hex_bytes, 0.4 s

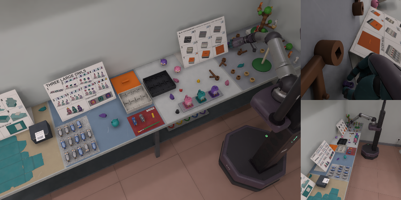R 621 1512 1639, -28 71 65, -92 0 -40, 6, tips 15 31 124, 16 62 126, 6 43 74, -10 40 66, -21 39 60. Base. Camera 1526, -4 81 58, 100 5 0

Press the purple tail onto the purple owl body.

800800800800800800FFF8018228027FE7CE802800800800800800800800800800800800800
